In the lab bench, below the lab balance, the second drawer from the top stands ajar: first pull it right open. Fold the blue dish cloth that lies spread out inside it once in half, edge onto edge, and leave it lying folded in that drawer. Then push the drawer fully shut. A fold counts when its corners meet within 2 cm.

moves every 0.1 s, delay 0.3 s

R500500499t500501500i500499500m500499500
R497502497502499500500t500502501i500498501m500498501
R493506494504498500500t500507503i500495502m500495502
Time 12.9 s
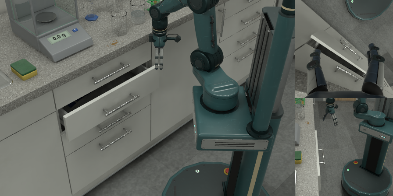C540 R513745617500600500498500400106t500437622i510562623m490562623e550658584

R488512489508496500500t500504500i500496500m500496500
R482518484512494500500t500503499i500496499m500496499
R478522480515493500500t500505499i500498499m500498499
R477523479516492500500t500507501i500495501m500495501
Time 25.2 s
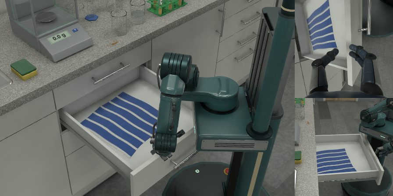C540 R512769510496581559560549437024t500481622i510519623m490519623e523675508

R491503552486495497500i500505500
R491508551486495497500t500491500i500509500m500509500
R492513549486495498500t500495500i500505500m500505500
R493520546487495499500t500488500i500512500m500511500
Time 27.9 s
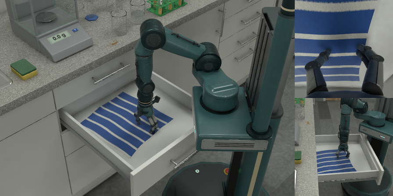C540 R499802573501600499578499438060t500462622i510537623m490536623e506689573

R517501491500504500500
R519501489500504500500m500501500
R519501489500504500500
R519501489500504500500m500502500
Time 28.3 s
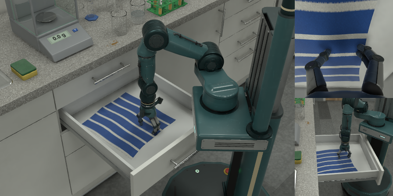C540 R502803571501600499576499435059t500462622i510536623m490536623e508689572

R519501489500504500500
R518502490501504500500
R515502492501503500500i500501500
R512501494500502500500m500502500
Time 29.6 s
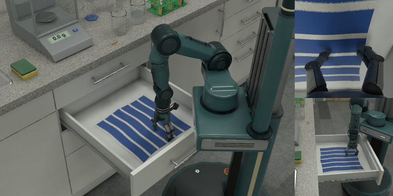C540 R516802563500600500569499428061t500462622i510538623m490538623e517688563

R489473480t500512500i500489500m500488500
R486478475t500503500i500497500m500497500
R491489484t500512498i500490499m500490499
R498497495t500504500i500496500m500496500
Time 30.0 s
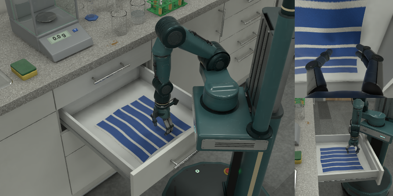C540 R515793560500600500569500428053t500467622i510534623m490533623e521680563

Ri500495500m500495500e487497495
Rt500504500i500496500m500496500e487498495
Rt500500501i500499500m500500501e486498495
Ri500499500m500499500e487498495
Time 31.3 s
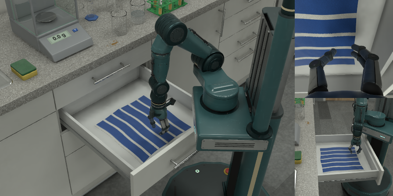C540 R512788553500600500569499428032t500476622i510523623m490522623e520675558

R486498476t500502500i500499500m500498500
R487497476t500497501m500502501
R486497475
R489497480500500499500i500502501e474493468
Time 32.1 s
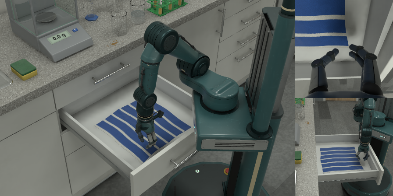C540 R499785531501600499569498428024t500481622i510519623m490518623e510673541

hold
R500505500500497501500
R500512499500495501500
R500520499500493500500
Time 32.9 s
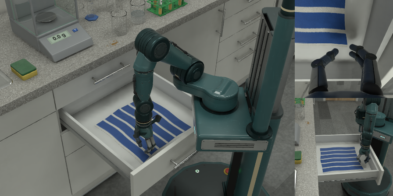C540 R498790528501600499574499433024t500480622i510519623m490519623e505677535

R501511500
R501505501
hold
hold
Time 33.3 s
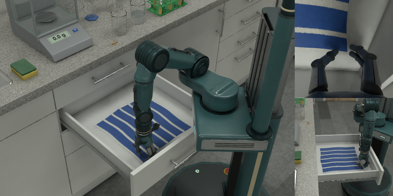C540 R498801527502600499579498439024t500480622i510519623m490519623e505688535

hold
hold
hold
hold
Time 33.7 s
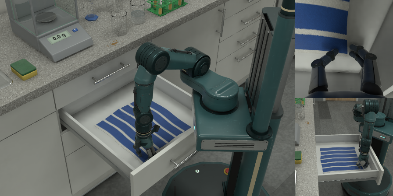C540 R498802528502600498579498439024t500480622i510519623m490519623e505689536

R501498501
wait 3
R501501500
hold
R500501500
hold
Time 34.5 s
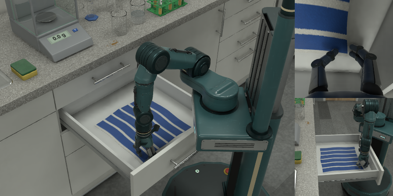C540 R498802528502600498579498439024t500480622i510519623m490519623e506689536

R501501501
R501501501
Ri500499500m500499500
Rt500505499i500495499m500495499
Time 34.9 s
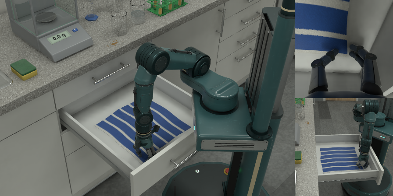C540 R498802528502600498579498439024t500480622i510519623m490519623e505689536

Rt500501500i500499500m500499500
Rt500506499i500495499m500495499
R500501500t500500501i500499500m500500501
Rt500503499i500497499m500497499
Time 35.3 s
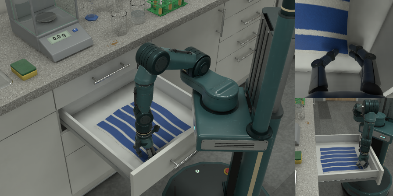C540 R498803528501600498579498439020t500482621i510517623m490517623e506689536

Rt500500501i500498500m500498500
Rt500501500
R501501500t500507498i500494498m500494498
R501502500t500513495i500490496m500489496
Rt500512495i500490496
Rt500509497i500493498m500492498
Ri500495499
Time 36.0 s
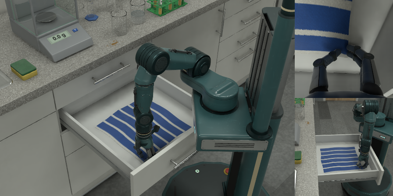C540 R498803528501600498579498439008t500489620i510511622m490511622e505690536

R501501501t500506498i500495499m500494498
Ri500494499m500493498
hold
R500502501t500507497i500494498
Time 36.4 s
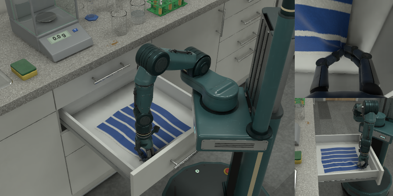C540 R498803528502600498579498439000t500495618i510506620m490506621e505690536

Rt500508497i500493498
hold
Rm500492497
Rt500508496
Ri500492497
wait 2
R498496504
R494492507
R490485511500501500500t500509496
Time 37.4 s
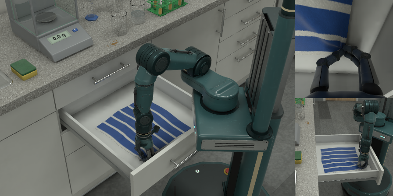C540 R498803528502600498579498439000t500495619i510506621m490506621e505690536

R487478515500502500500
R484474519
R482473521500501500500m500491497
R481473521500502500500m500491496e495477518
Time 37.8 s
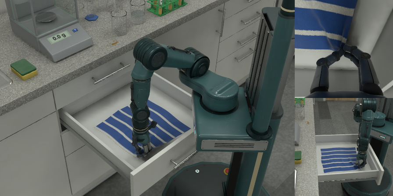C540 R494798531502600498578497438000t500495619i510506621m490505621e504687538

R481473521t500509495i500492496e502479519
R482473521501501500500t500510495m500491496
R481473523501502500500
R479477524
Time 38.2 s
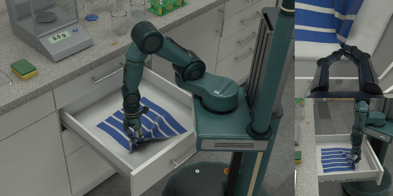C540 R486786540502600497577497436000t500495620i510506621m490505622e501676547

R477483525500502500500
R476494526500503500500
R476505527500503500500
R477515526
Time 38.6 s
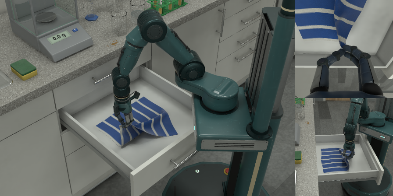C540 R476776550502600498575497434000t500495620i510506621m490505622e505670556

R479521523500502501500
R481522520501502501500
R484519518501502501500
R489513513
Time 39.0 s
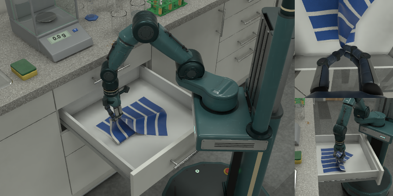C540 R466779561503600497573496432000t500495620i510506621m490505622e499675563

R494508508500501501500
R497503503
hold
hold
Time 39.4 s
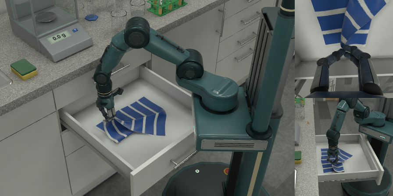C540 R459787568502600498571497430000t500495620i510506621m490505622e492683567

R501500500
hold
R500502502
R497505504
R492511507
R489517510500500499500
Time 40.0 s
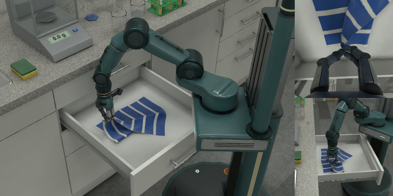C540 R458787568502600498571497429000t500495620i510506621m490505622e492684568

R488520512
R489520511
R492516508
R495512505
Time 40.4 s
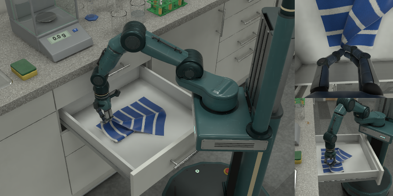C540 R455792571503600498571497429000t500495620i510506621m490505622e488690569

R497507503t500508496i500493497m500492496
Rt500501499i500499499m500499499
Rt500493502i500506501m500506501
Rt500490503i500509502m500509502
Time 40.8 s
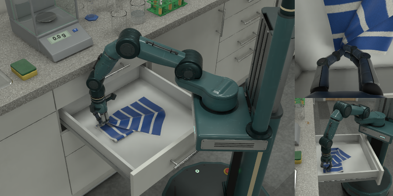C540 R451800575503600498571496429000t500495620i510506621m490505622e485698571

Rt500489503i500509502m500509502
Rt500494501i500505501m500505501
Rt500498500m500502500
hold
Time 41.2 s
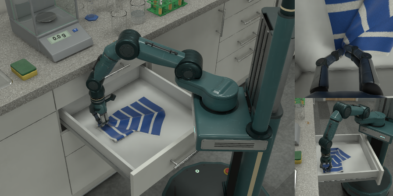C540 R451801575503600498571497429005t500490621i510510622m490509623e484698572

R500496500
R500490500
R502482500
R504475500500501500500
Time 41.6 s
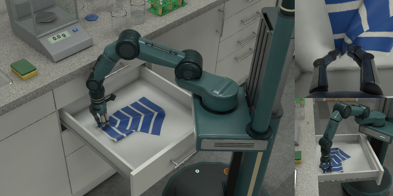C540 R451801575503600498571497429015t500485622i510514623m490514623e484698572

R512474500500505500500t500498500i500502500m500502500
R523480498500511500500
R532487497500515500500t500496500i500504500m500504500
R535491496500517499500
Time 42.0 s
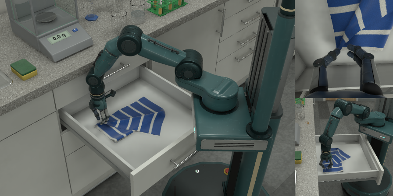C540 R451793575502600498570497429015t500485622i510514623m490514623e487693571

R536493496500517499500t500497500i500503500m500503500
R537495495500517500500
R537496496500517500500
R537496496500517499500
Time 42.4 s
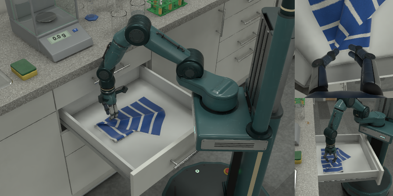C540 R463787574502600498554497416022t500481622i510518623m490517623e494682572

R537496496500517499500
R536496496500517500500
R536496496500517500500e519491501
R536496495500517500500e521492500
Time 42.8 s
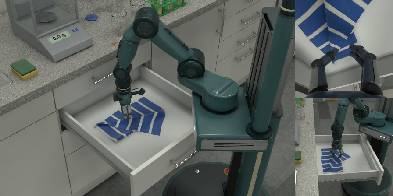C540 R479785572501600498531497405025t500480622i510519623m490519623e501675571

R536495496500516499500e525495501
R533495496500515499500e531496502
R528496497500513500500e530498502
R519497497500509500500e520498500
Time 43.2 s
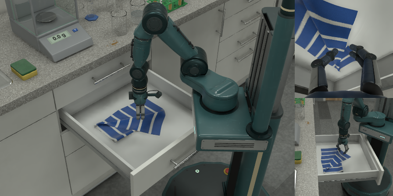C540 R495783571500600498505498400025t500480622i510519623m490519623e509671571

R510498498e511499500
Re506500501
R500499500500501500500
hold
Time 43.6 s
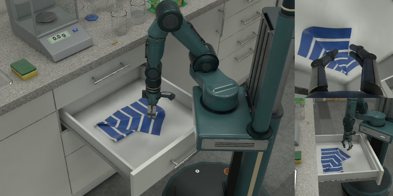C540 R507782570499600498485498401025t500480622i510519623m490519623e520669572

hold
hold
R501507498
R501514496499501500500
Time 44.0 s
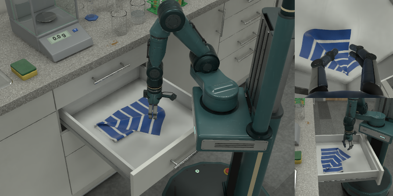C540 R508782569500600498484498401025t500480622i510519623m490519623e522669572

R500523492499503500500
R501530490500504500500
R501532491500503500500
R501529494499502500500
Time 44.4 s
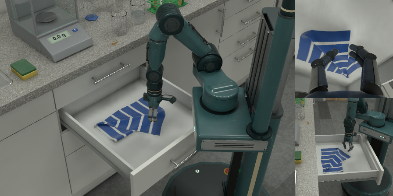C540 R508786568500600498483498402025t500480622i510519623m490519623e521672572

R501521497
R500513499
R500507500
hold
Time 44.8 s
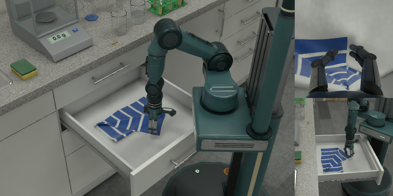C540 R509800565500600498478498402025t500480622i510519623m490519623e519685568

hold
hold
hold
R500500500
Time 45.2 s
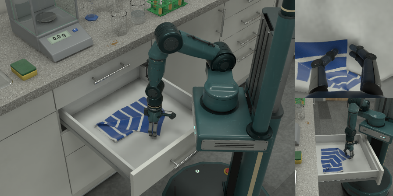C540 R508802565500600497479497402025t500480622i510519623m490519623e520689568

R500501500
R500502500
hold
R500502499
Rt500503501i500497500m500497500
R500502500500500500500t500503500i500497499m500496499
Rt500502501i500497500m500497500
Rt500503499i500496499m500496499
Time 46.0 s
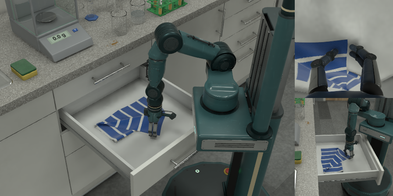C540 R509803565500600498479498402025t500480622i510519623m490519623e520690568

Rt500508497i500493498m500493498
Rt500500501i500500501m500499500
Rt500504499i500497499m500497499
Rt500508498i500493498m500493498
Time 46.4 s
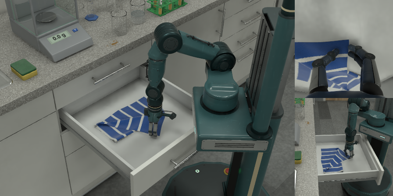C540 R509803565500600498478498402017t500483621i510515623m490515623e519690568

Rt500512495i500489496m500489496
R500502500
Rt500508497i500493498m500492498
R500501500t500506498
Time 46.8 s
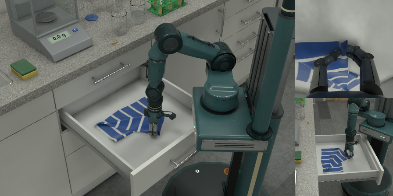C540 R508803565500600498479498402005t500490619i510510621m490509621e519690568

Ri500495498m500494498
R500502500t500507498m500493498
R500503500t500506498i500495499m500494498
hold
Rt500507498m500493498
Rt500508497i500493498
Rm500492497
hold
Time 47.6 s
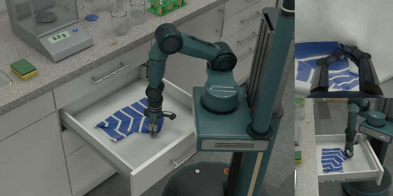C540 R508803565500600497478497402000t500495619i510506621m490506621e520690568

R500503500t500509496
Ri500493497
Rm500491497
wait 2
R499497503500498500500i500492497
R498492507500495500500
R497484513500492500500m500491496
R496477517500490500500
R494474522500488500500
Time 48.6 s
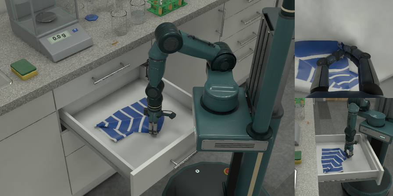C540 R508802566500600497481497402000t500495619i510505621m490506622e520690569

R493473525500486500500
R492473527501485500500
R493474528501485500500
R493476528501485500500
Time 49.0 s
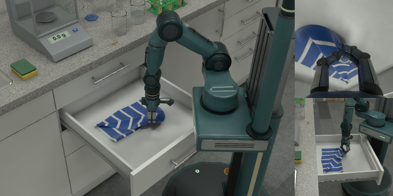C540 R506792574500600497497497400000t500495619i510505621m490505622e521681575

R493480528500484499500m500491496
R493489527500483499500
R494499526500483500500
R496508525500482500500
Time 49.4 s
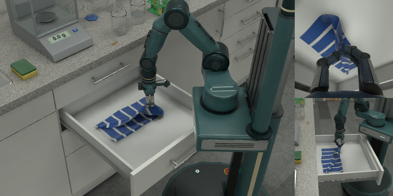C540 R502781586501600497520497402000t500495619i510505621m490505622e527674583

R497513523500482500500
R497515521500483501500t500510496
R497514519501484501500
R498511514501488500500t500510495i500492496
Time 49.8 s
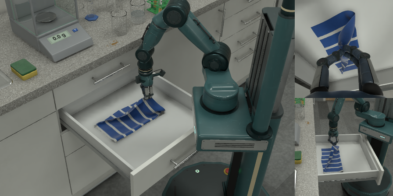C540 R500781598502600497546496411000t500495619i510505621m490505622e528675590

R499507509500493500500i500491496m500490495
R500503504500496500500t500510495
hold
hold
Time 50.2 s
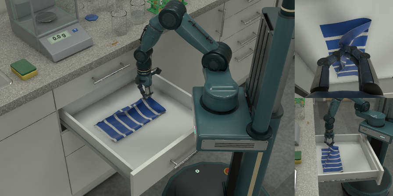C540 R498787605503600497563496423000t500495620i510505622m490506622e525681595

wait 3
R500500499
hold
hold
R500499499
R500500500
R499504503
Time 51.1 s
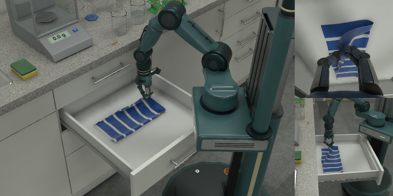C540 R498788606503600497565496424000t500495620i510505622m490506622e524682596

R498508508500499501500
R497514515500498501500
R496518520501497500500
R496519518501497500500
R497518515
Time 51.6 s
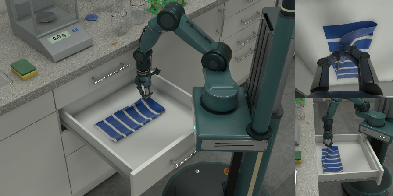C540 R497790609502600497566496425000t500495620i510505622m490506622e523683598

R498514511
R499509507
R500504503t500505497i500495498m500494497
Rt500497500i500503500m500502499
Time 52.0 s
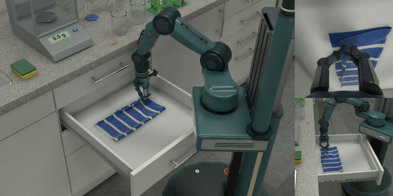C540 R496799616503600498568497427000t500495620i510505622m490506622e520691603

Rt500490502i500508501m500508501
Rt500490502i500510501m500509501
Rt500492502
Ri500504501
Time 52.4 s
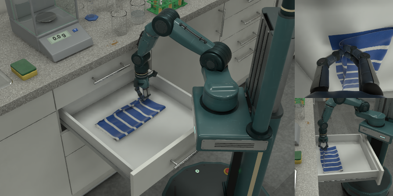C540 R495800618502600498568497427000t500494620i510506622m490506622e519694605

Rm500501500
R500499499
R500494499
R500487499i500499500
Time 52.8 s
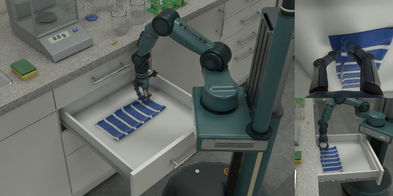C540 R495800618502600498568497427015t500485622i510515623m490514623e519694605

R500479499
R501473496t500498500i500502500m500502500
R504470489
R507470482500500501500t500496500i500504500m500504500
